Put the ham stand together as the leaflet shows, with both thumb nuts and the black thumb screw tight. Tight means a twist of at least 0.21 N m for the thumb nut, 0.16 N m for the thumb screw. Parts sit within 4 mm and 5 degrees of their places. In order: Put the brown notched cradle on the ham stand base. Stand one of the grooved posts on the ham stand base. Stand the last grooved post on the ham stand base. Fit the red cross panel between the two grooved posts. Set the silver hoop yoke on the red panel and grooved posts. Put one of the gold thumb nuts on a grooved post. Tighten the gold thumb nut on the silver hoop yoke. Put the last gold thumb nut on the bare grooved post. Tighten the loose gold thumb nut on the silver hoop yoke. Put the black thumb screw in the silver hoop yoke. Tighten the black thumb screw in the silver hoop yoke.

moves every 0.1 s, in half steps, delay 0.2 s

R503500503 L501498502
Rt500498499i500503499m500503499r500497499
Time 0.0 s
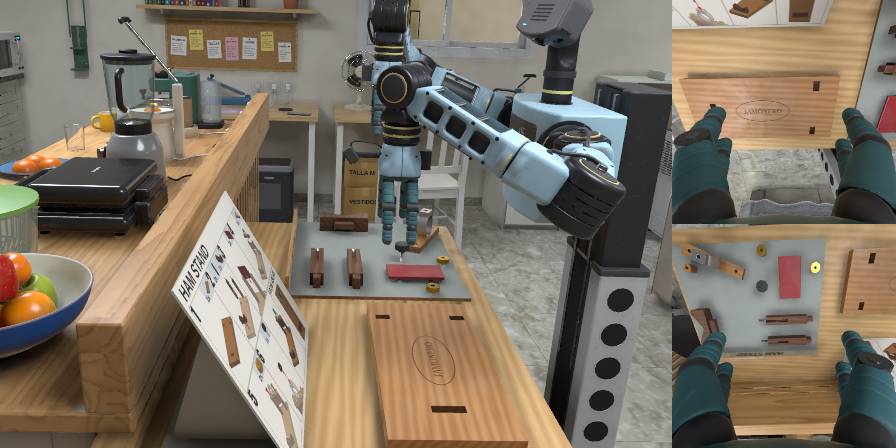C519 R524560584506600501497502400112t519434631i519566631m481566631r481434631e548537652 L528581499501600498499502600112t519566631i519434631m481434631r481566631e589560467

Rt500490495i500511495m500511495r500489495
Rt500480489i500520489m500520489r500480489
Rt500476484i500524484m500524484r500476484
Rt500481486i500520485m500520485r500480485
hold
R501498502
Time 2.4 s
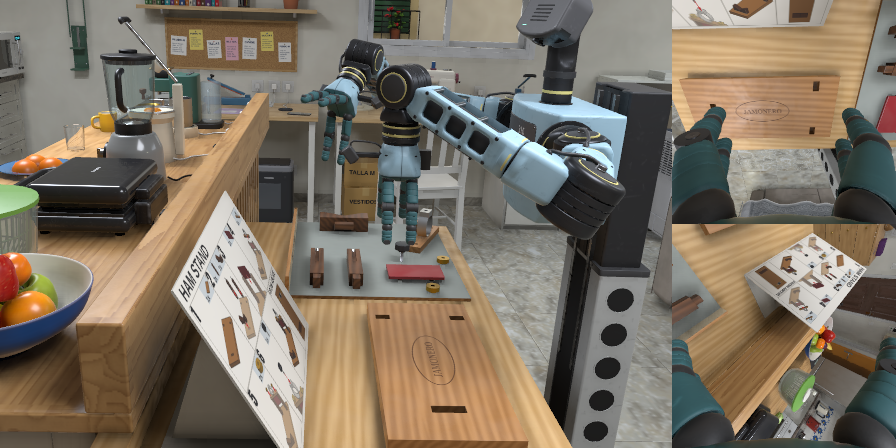C519 R488559562465562430477422442112t519407614i519593614m481593614r481407614e545556665 L527581499501600499499501600112t519566631i519434631m481434631r481566631e588561467

R498402543400492561500e529578558
R532374550418482585500
R559354564442476617500e523514544
R576362592472480644500e525490553 L504500501
R584402621502484656500e533480566
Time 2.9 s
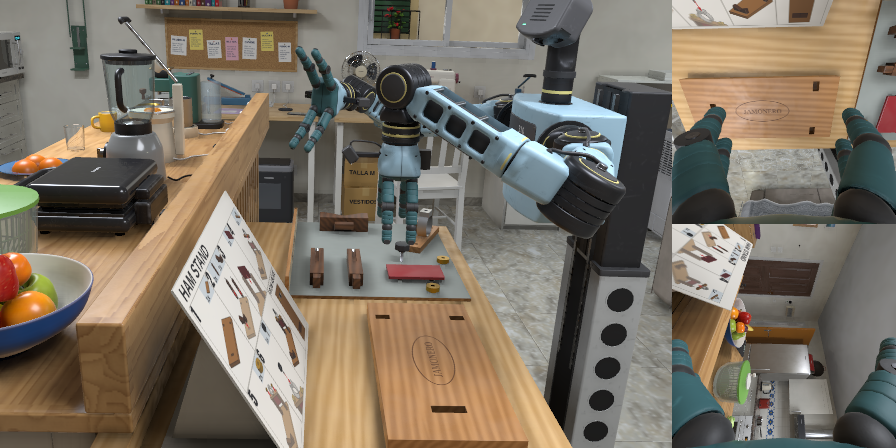C519 R481538567454491412509401505112t519407614i519593614m481593614r481407614e549571677 L527581499502600499499501600112t519566631i519434631m481434631r481566631e589560467

R587462635531486656500e543478575
R580528637555486644500e548476574
R568588635579484626500e553476571
R550632641595484604500e554476565
R529660654606488580500e554478559 Le494502500
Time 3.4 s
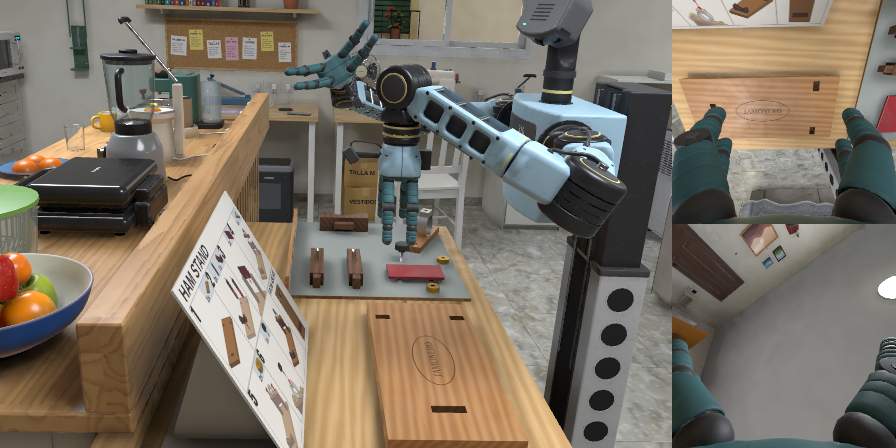C519 R499519588493463408586451513112t519407614i519593614m481593614r481407614e556568690 L528581499502600499499501600112t519566631i519434631m481434631r481566631e589560467

R515670668610492558500e550480550
R504664684609496539500e548482543
R502648692604500523500e544482537
R505628690597504511500e539484530 Le494508500
R510602679585506501500e533486524
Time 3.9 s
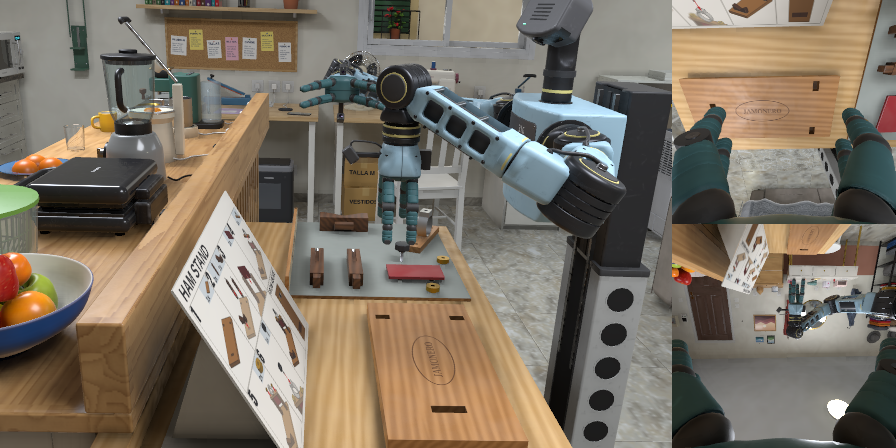C519 R507551616505527404600500505112t519407614i519593614m481593614r481407614e568565702 L528581499502600499499501600112t519566631i519434631m481434631r481566631e589560467

R514578658572508495500e528488518
R516556629556508493500e521492514 Le500496500
R515536596541508493500
R512522561526504495500
hold
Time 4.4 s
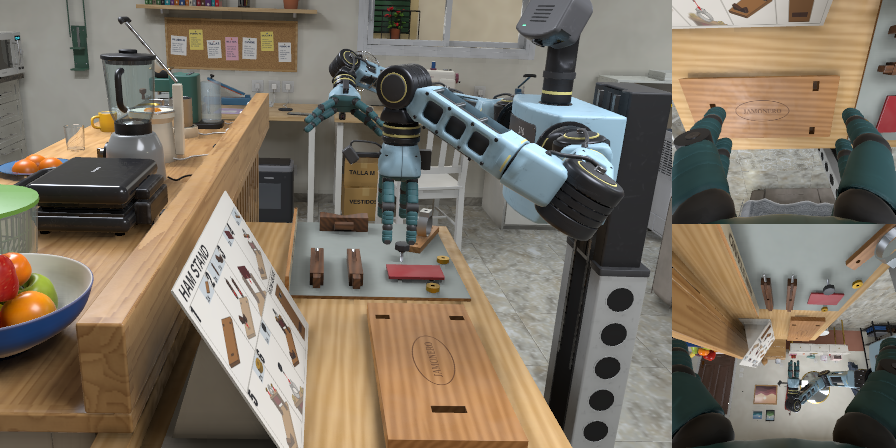C519 R508573649500573431600501502112t519407614i519593614m481593614r481407614e575563708 L528581499502600498499502600112t519566631i519434631m481434631r481566631e588561467

hold
R503500503504500499500
hold
hold
hold
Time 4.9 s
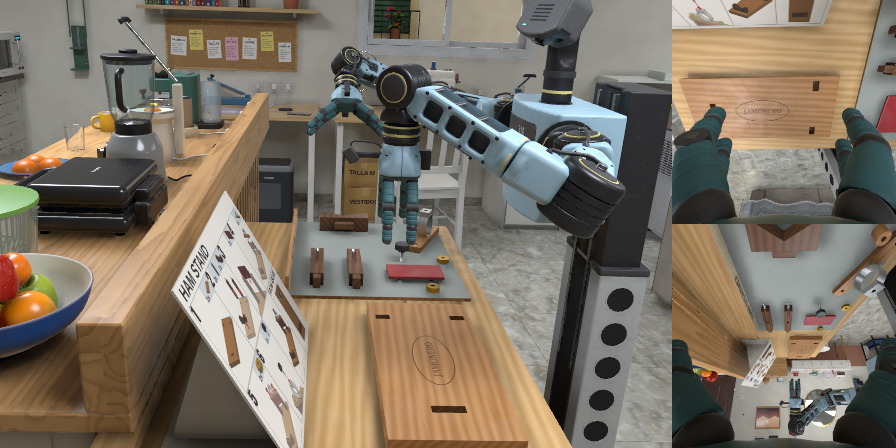C519 R509577657501580440600499500112t519407614i519593614m481593614r481407614e577562709 L528581499502600498499502600112t519566631i519434631m481434631r481566631e589561467

R502500501
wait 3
R504528501t500506504i500494504m500494504r500506504
R504562501
R506600502t500506504i500494504m500494504r500506504
R505624504t500506503i500494503m500494503r500506503
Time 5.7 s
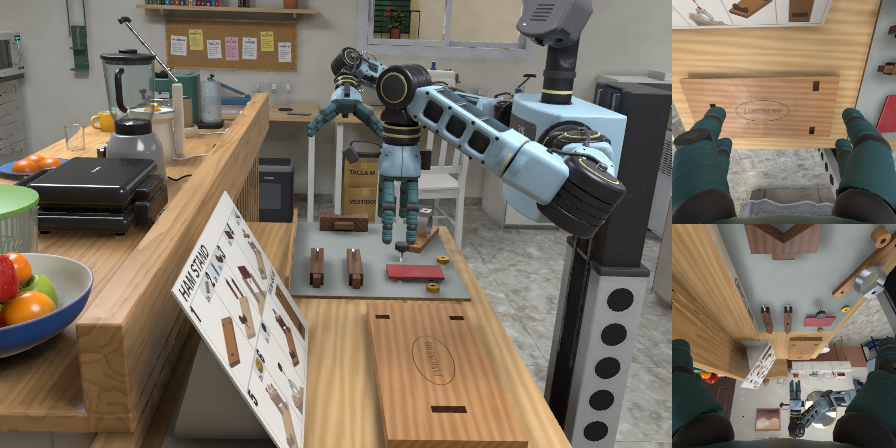C519 R509579657501580440600499500112t519410616i519590616m481590616r481410616e577562709 L528581499502600498499502600112t519566631i519434631m481434631r481566631e589560467

R503638503t500503502i500496503m500496503r500504503
R503642503499502502500t500509505i500486508m500486508r500514508
R504634501t500503502i500495503m500495503r500505503
R504618499t500508504i500488506m500488506r500512506
R504596499t500497498i500505497m500505497r500495497
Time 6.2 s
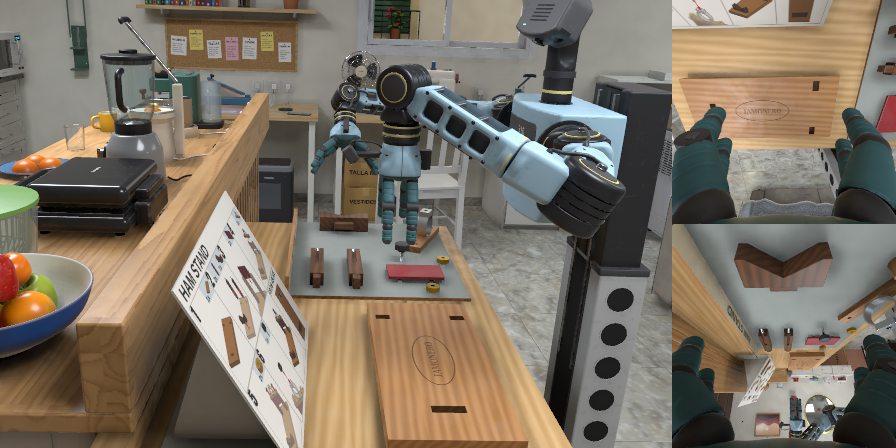C519 R509604657501580440600499500112t519420622i519579623m481579623r481421623e581568710 L528581499502600498499502600112t519566631i519434631m481434631r481566631e589561467

R504572499
R504546501
hold
hold
hold
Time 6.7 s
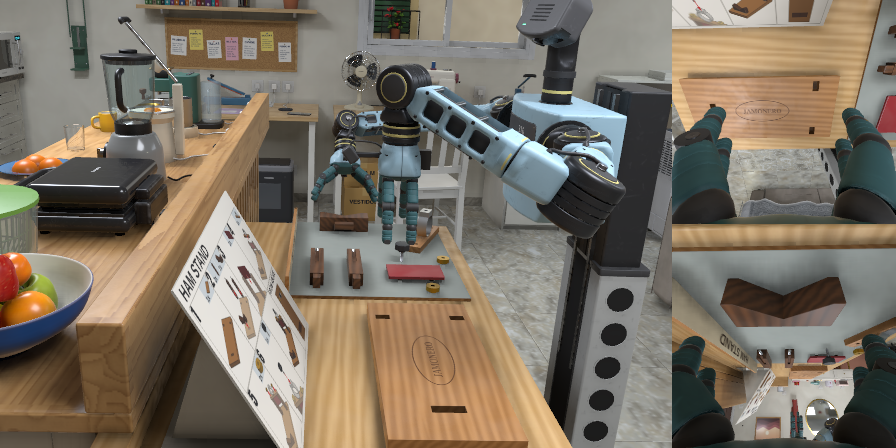C519 R510620657500580440600499499112t519418621i519581622m481581622r481419622e582573710 L528581499502600498499502600112t519566631i519434631m481434631r481566631e589561467

hold
hold
hold
hold
R502496499
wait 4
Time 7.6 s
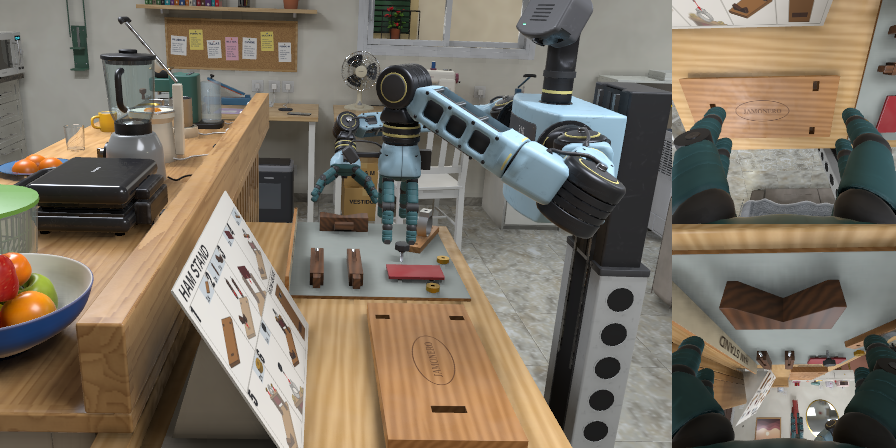C519 R510620657500580440600499499112t519418621i519582621m481582621r481418621e582573710 L528581499502600498499502600112t519566631i519434631m481434631r481566631e589561467

R501520498500498500500
R499542496
R499558496
R501560496
R501554498
R502544499
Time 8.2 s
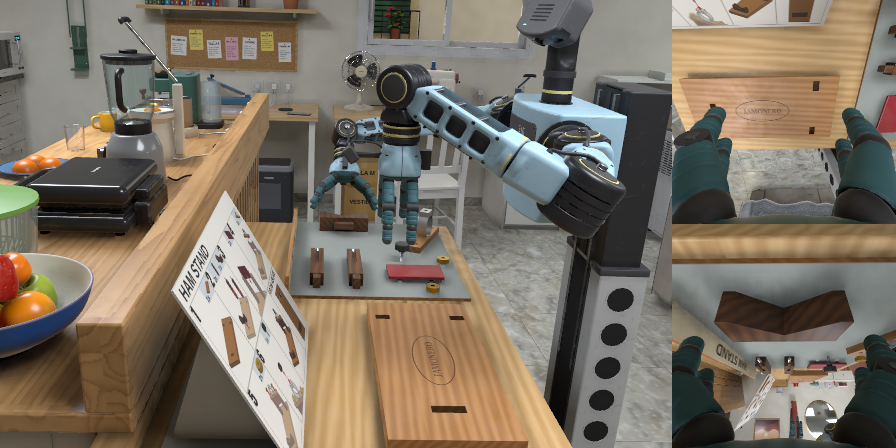C519 R510627656501580440600499500112t519418621i519582621m481582621r481418621e581575710 L528581499502600498499502600112t519566631i519434631m481434631r481566631e589561467

R502536501
R502528499
R502518499
Ri500499500
hold
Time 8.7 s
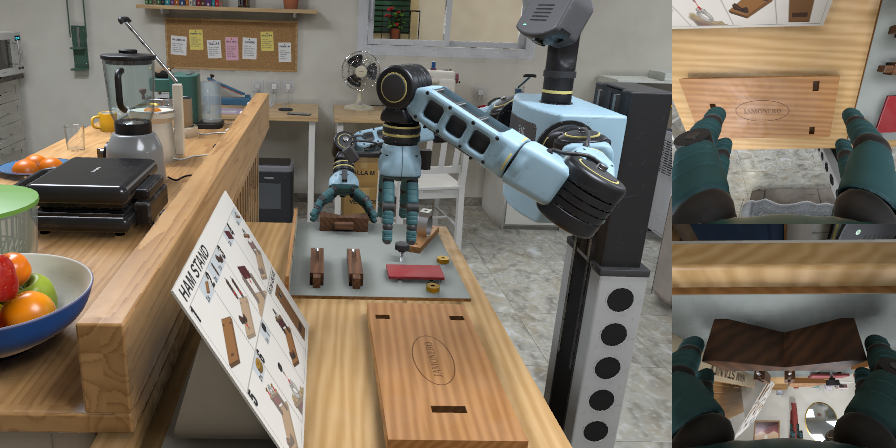C519 R510635656501580440600499500112t519418621i519583621m481582621r481418621e580578709 L528581499502600498499502600112t519566631i519434631m481434631r481566631e589560467

hold
R502500501
hold
Rt500507505i500499501m500495503r500505503
Rt500513509m500489507r500511507
Rt500505504
Rt500496497m500487508r500513508
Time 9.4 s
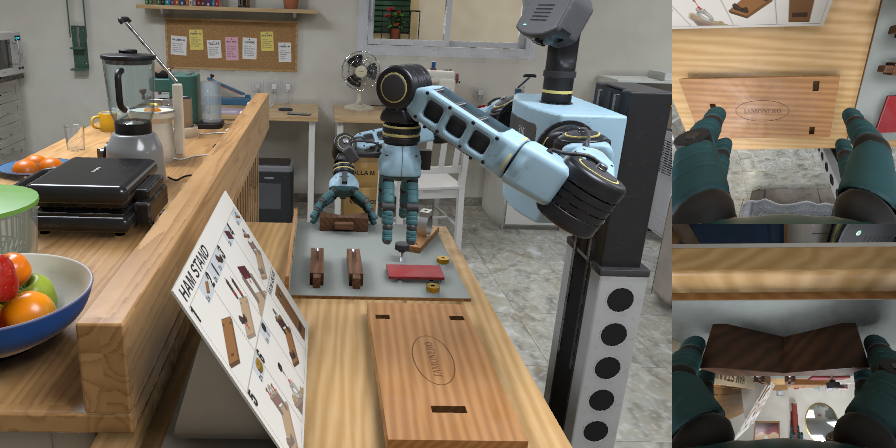C519 R510636656501580440600499500112t519420623i519582621m481580622r481420622e580578708 L528581499502600498499502600112t519566631i519434631m481434631r481566631e589561467

R502500499501500498500t500506502i500492504m500492503r500506502
Rt500519507i500477509m500478507r500520505
Rt500530510i500463512m500460509r500537507
Rt500529508i500461510m500455508r500542506
Rt500526507m500454508
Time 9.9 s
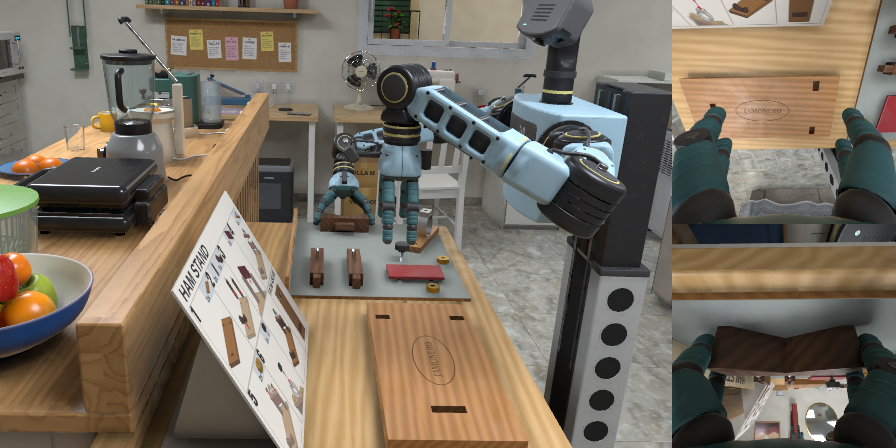C519 R510635656501580440600499500112t519427627i519576624m481574626r481430628e580578708 L528581499501600498499502600112t519566631i519434631m481434631r481566631e589561467

Rm500454508
Rt499522506i500466509m500460508r500536506
R502500499t499517505i500474508m500467508r500528506
R502496499t499514505i500477508m500470508r500525506
R502490499t499513505i500479508m500472508r500523506
R502476499t499516505i500474508m500464508r500529506
R502458501t499523506i500465509m500455508r500539506
R502440499i500464510m500453508r500541506
R504428499t499523506i500464509r500542505
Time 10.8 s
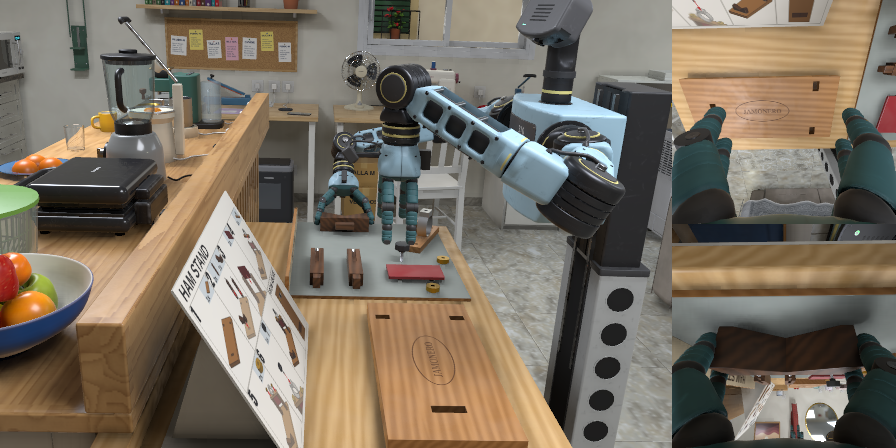C519 R509634656501580440600498500112t520429627i519576624m481574626r481431628e580578708 L527581499502600498499502600112t519566631i519434631m481434631r481566631e588561467

R502442499t498521506i501467509m501458508r501537506
Rt498517505i501473508m501464508r501532506
Rt498514505i501477508m501468508r501528506
R502494501t499512504i501480507m501470508r501525506
Rt499515505i501476508m501463508r501531506
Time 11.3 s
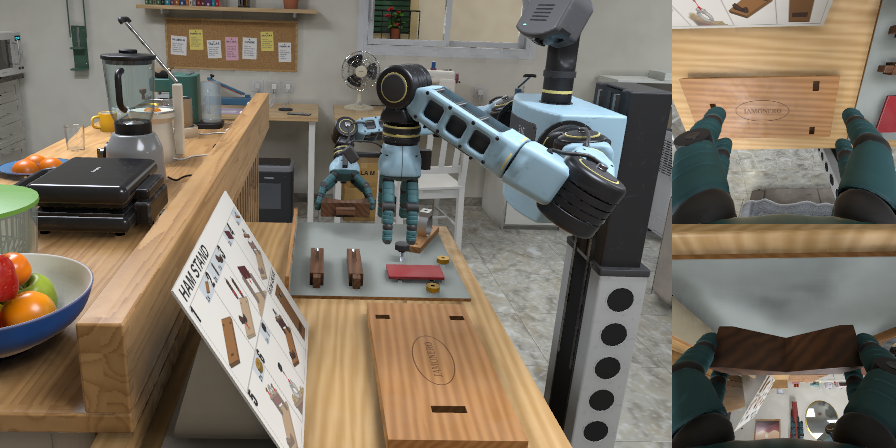C519 R510624656501580441600498500112t519430627i519575625m481573627r481431628e581574710 L528581499502600498499502600112t519566631i519434631m481434631r481566631e589561467

Rt499522506i501467509m501454508r501541506
R502494501t499523507i501465509m501452508r501543506
R502470501i501465509m501452507
R501448498t499520506i501469509m501458508r501538506
R501450498i501469509m501457508r501540506
Rt499521506i501466509m501453507r501542506
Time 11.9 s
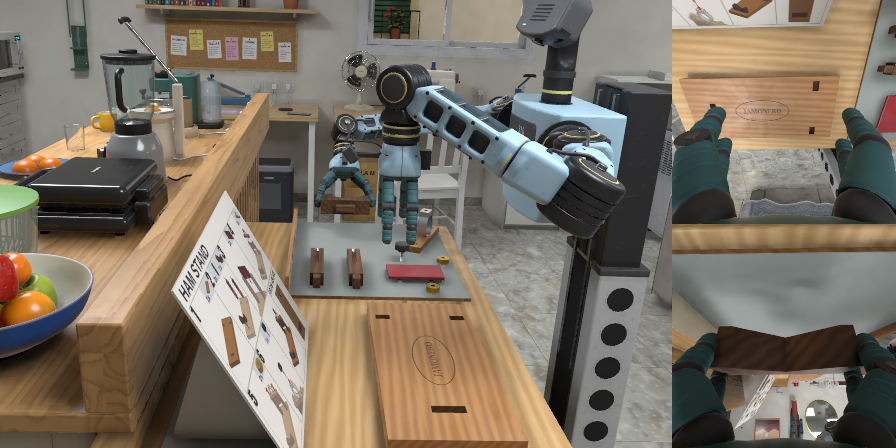C519 R510621656501580440600498500112t519430628i519575625m481573627r481431629e581574710 L528581499502600498499502600112t519566631i519434631m481434631r481566631e589561467

Rt499522506i501466509m501451507r501543506
R502494501i501466509m501451507r501543505
Ri501466509m501453507r501544505
Rt499519506i501469509m501456508r501539506
Rt498514505i501477508m501464508r501531506
Rt498512504i501480507m501467508r501528506 B499506500
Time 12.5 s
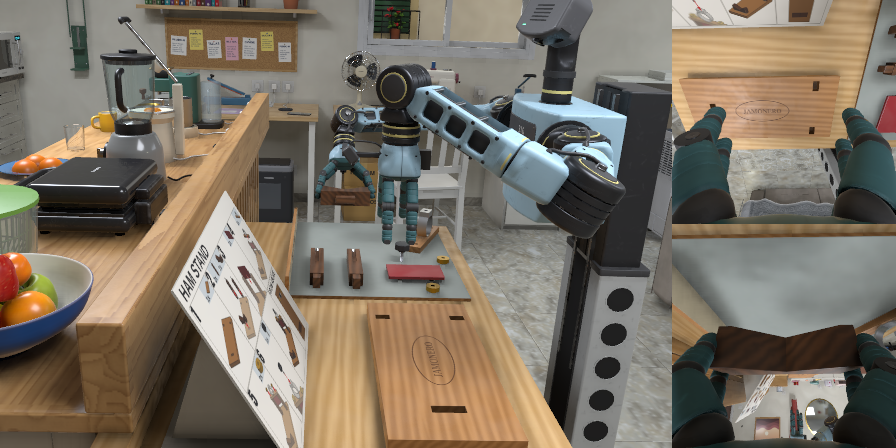C519 R509616656501580440600498500112t519430628i519575625m481573627r481431629e581573710 L528581499502600498499502600112t519566631i519434631m481434631r481566631e589561467

Rt498519506i501470509m501454508r501541506 B497516500
Rt499521506i501467509m501451507r501543506 B495527500
Ri501467509m501450507r501544505 B494537500
Ri501467509m501450507r501545505 B492547500
Ri501467508m501452507r501545505 B491554500
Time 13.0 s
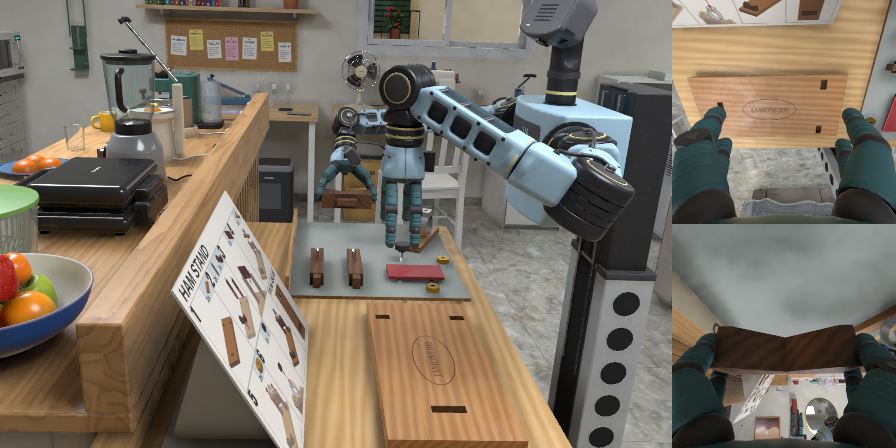C519 R511616649501580440600498500112t519430627i519575625m481573627r481431628e582573704 L529581492502600498499502600112t519566631i519434631m481434631r481566631e590560461

B490559500
B489563499
Ri501468509m501450507r501544506 B488565499
Ri501468509m501450507r501545506 B489564500
Ri501468509m501450507r501545506 B490561500
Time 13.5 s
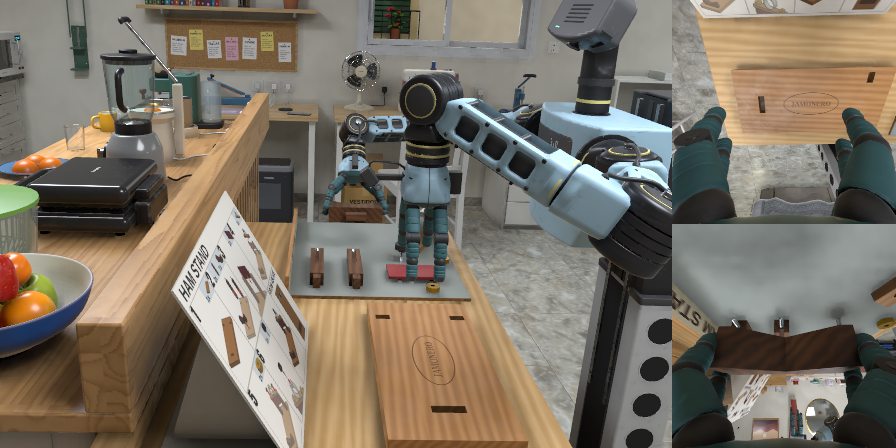C519 R516616618501580440600498500112t519430627i519575625m481573627r481431628e587573675 L534581461502600498499502600112t519566631i519434631m481434631r481566631e595560432

Ri501468508m501451507r501545505 B490557500
Ri501468508m501451507r501545505 B491550500
Rt499520506i501468509m501451507r501545505 B493541500
Ri501468509m501450507r501545505 B495532500
Ri501469509m501450507r501545506 B496521500
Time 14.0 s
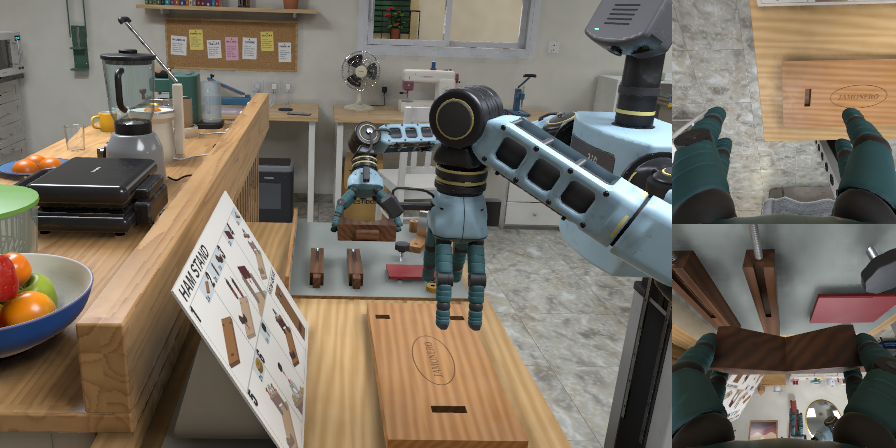C519 R522616586501580441600498500112t519430627i519575625m481573627r481431629e593573643 L540582430502600499499501600112t519566631i519434631m481434631r481566631e600561400

Ri501469509m501450507r501545506 B498510500
Ri501469508m501450507r501545505
Rt498519506i501469509m501450507r501546505
Ri501469509m501450507r501546505
Ri501469509m501450507r501546505
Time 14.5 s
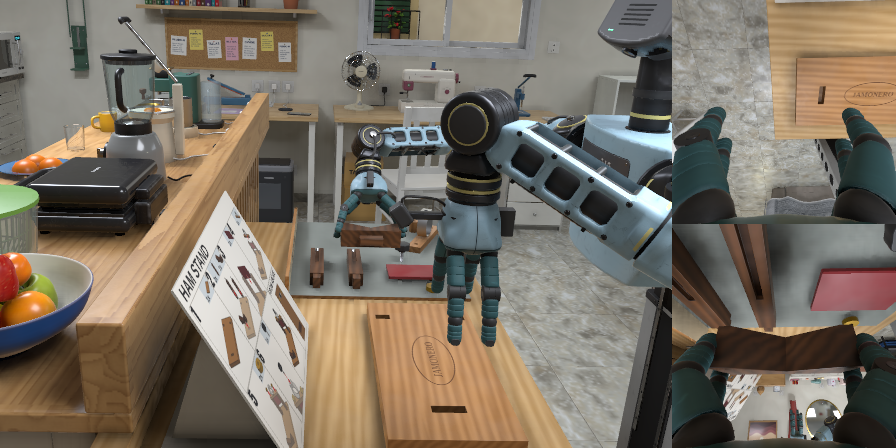C519 R523616580501580440600498500112t519430627i519575625m481573627r481431629e595573633 L541581423502600498499502600112t519566631i519434631m481434631r481566631e602561390

Ri501469508m501449506r501546505
Ri501469508m501449506r501546505
Ri501469508m501449506r501546505
Ri501470508m501449506r501546505
Ri501470508m501449506r501546505
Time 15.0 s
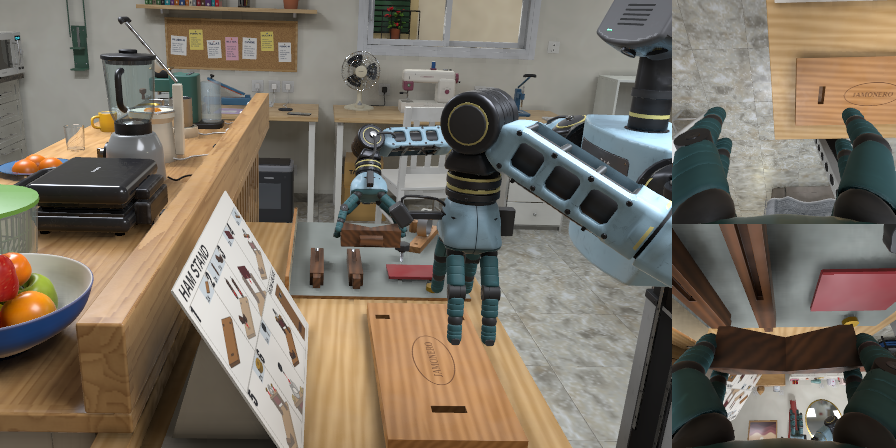C519 R523616579501580440600498500112t519430627i519575625m481572627r481431629e595573634 L541581423502600498499502600112t519566631i519434631m481434631r481566631e602561390

Ri501470508m501449506r501546505
Ri501470508m501449506r501546505
Ri501470508m501448506r501547505
Rt499518505i501470508m501448506r501547505
R506498487499496504500i501471508m501448506r501547505
R510498455498484514500i501471508m501448506r501547505
R517496417497470526500i501471508m501448506r501547505
R524494378495452540500t499516505i501473508m501450507r501545505
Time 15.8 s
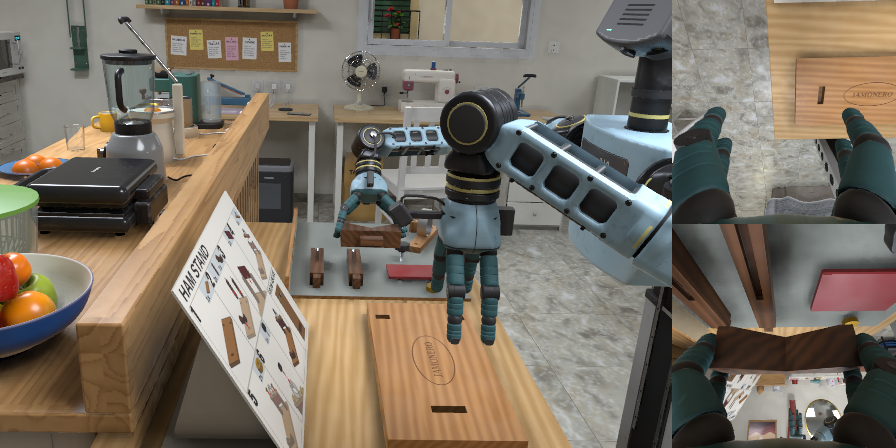C519 R523616579501580440600499501112t519430627i519575625m481572627r481431629e595573634 L541581423502600498499502600112t519566631i519434631m481434631r481566631e602561390

R529492352493438554500t499513505i501480507m501457508r501538506
R531490338492428564500t499510504i501485505m501462508r501533506
R532488334490420572500t499511504i501484506m501460508r501536506
R531486338491416576500t499519506i501473508m501448506r501547505
R532488343491416578500i501472509m501447506r501549505
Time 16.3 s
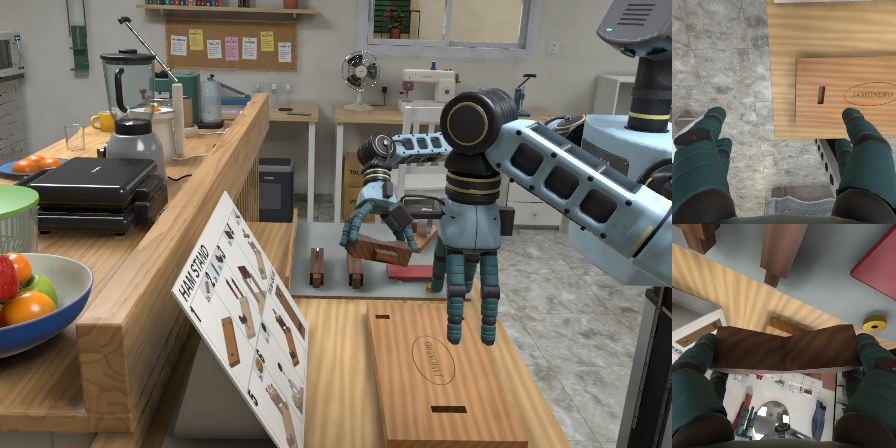C519 R528616555498578438589530535112t519429627i519575624m481572627r481431629e591575631 L541581423502600498499502600112t519566631i519434631m481434631r481566631e602561390

R530490347490416580500t499519506i501471508m501446506r501549504
R532492349490416580500t499519506i501471508m501448506r501548505e442526440
R533494353490416580500i501472508m501448506r501548505e442524434
R532494355489416582500i501472508m501447506r502548505e441522428
R530494355491418583500t499517506i501474508m501450507r502546505
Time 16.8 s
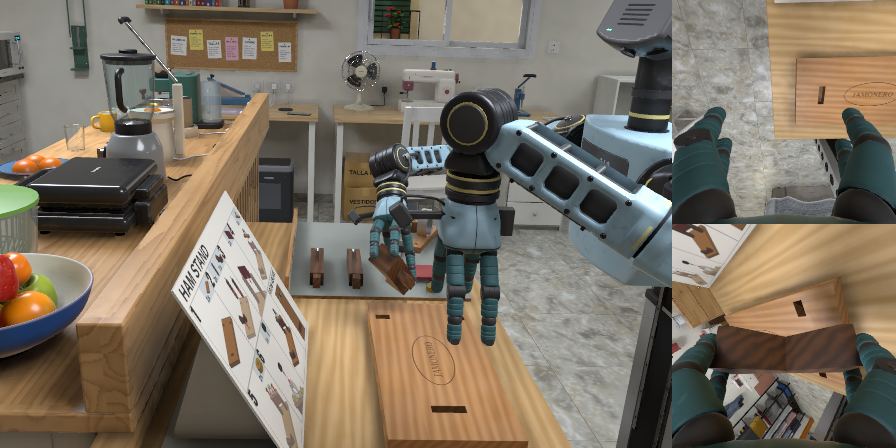C519 R534616526496573432530566569112t519430627i519575625m481572627r481432629e581581622 L541581423502600498499502600112t519566631i519434631m481434631r481566631e602560390

R531492353491418585500t499513505i501480507m501456508r502540506
R531490351491420585500i501480507m501455508r502540506
R532490349491420585500t499518505i501473508m501447506r502548504
R532490347491420585500i501473508m501445505r502549504
R533492343490422587500i501472508m501446506r502550504
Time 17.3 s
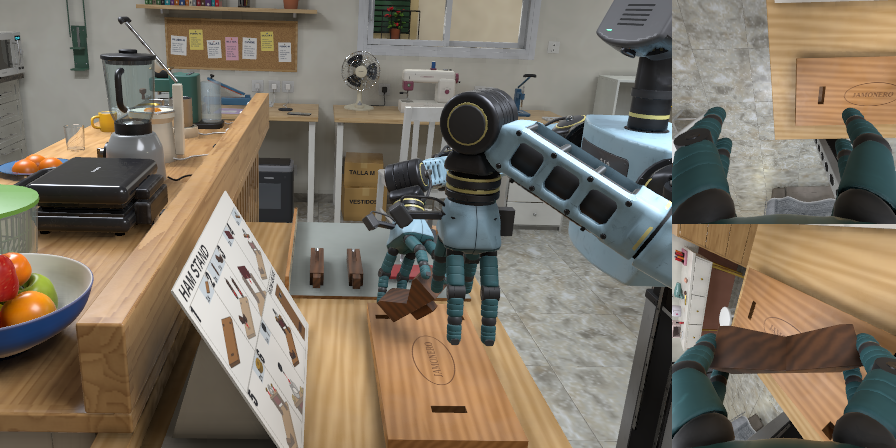C519 R537616497498567426453565560112t519429627i519575625m481572627r481431629e570585606 L541581423502600498499502600112t519566631i519434631m481434631r481566631e602561390

R533494339491424585500t499516505i501475508m501449506r502546505
R534498335490430580500t499513505i501481507m501455508r502540506
R534506333492436574500t499510504i501486506m501461508r502535506
R533518353493446562500t499509504i501488505m501465508r501531506
R524534401496464543500t499515505i501479507m501453507r501542505
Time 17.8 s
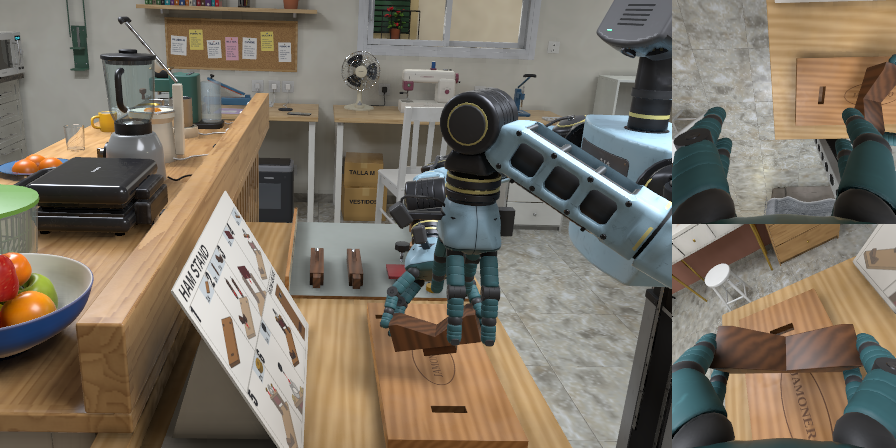C519 R541616465502562422405526518112t519430627i519575625m481572627r481432629e561586582 L541581423502600498499502600112t519566631i519434631m481434631r481566631e602561390

R514538450497482524500t499519506i501473508m501447506r501548505
R505528483i501473508m501447506r501548505
R502516499i501473508m501447506r501549504
Ri501473508m501448506r501548504
Ri501473508m501448506r501548504
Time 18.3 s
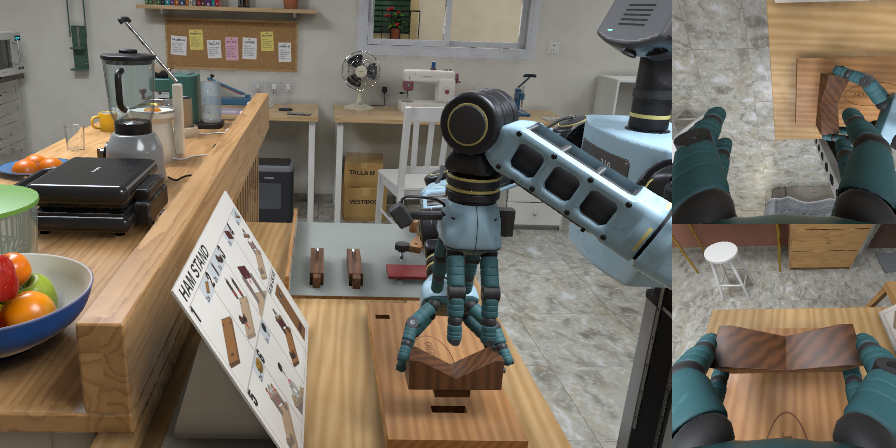C519 R544621449504561421400504498112t519430628i519575625m481572627r481432629e561586565 L541581423502600498499502600112t519566631i519434631m481434631r481566631e602561390

Ri501473508m501447506r501548504
Ri501473508m501447506r501548504
Ri501473508m501447506r501548504
Ri501473508m501447506r501548504
R501498504i501473508m501447506r501548504
Rt499518505i501474508m501447506r501548504
Ri501474508m501447506r501549504
Ri502474508m501446506r501549504
Rt499514505i501479507m501452507r501543505
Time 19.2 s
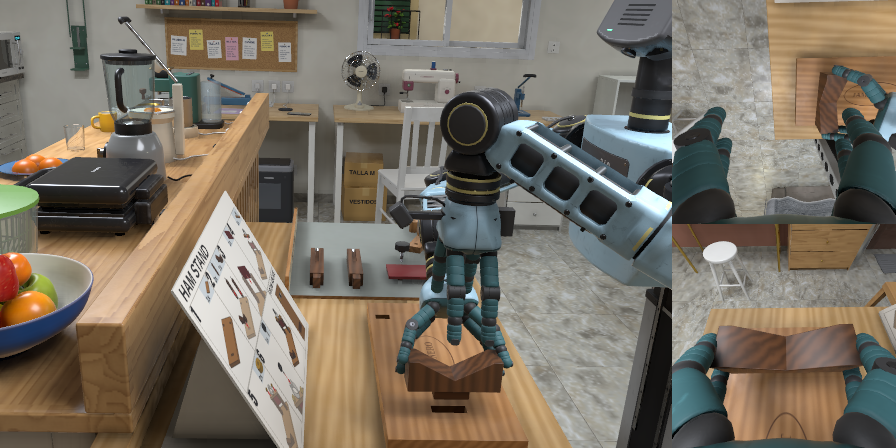C519 R543621449503561421400503499112t519430628i519575625m481572627r481432629e561586565 L541581423502600499499501600112t519566631i519434631m481434631r481566631e602561390

Rt499511504i501485506m501457508r501538506
Rt499510504i501488505m501462508r501533506
R503498503t499512504i501485506m501457508r501537506
R505508505501500502500t499518506i501474508m501447506r501548505
R504522509505502504500t499519506i501474508m501446506r501548504
R504528509i501474508m501446506r501549504
R504524507506502502500t499517505i501476508m501450507r501545505
R503518503t499513504i501482506m501456507r501539505
R504514501t499511504i501486505m501459508r501535506
